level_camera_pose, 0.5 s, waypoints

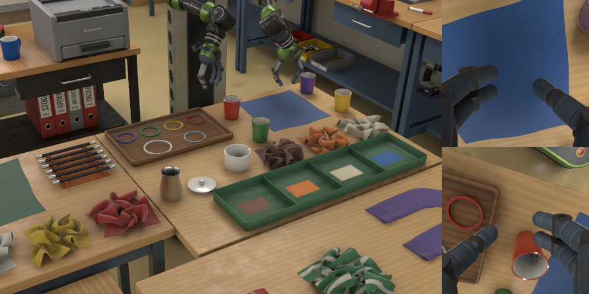R -28 884 1978, 0 100 0, 60 0 80, 35, tips 0 -27 146, 12 26 147, -12 26 147. L 263 910 2068, 0 100 1, 99 0 17, 35, tips 0 27 145, 12 -26 147, -12 -26 147. Base. Camera 1003, 1 50 86, 100 -1 0
R493721744500600500560500580035t500500500i500500500m500500500 L566728767500600501599500517035t500500500i500500500m500500500 B500500500

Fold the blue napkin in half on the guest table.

R512723753500600500502500600036 L571727779500600501593500464036t500500501
